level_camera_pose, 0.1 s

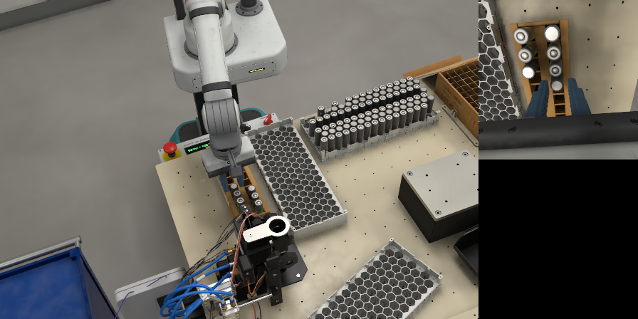R -117 1066 840, 0 100 0, -94 0 -34, 26. Camera 1144, -7 76 65, 100 9 0
R471766460500600500406500466026

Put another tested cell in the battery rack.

R471768460500600500406500466026
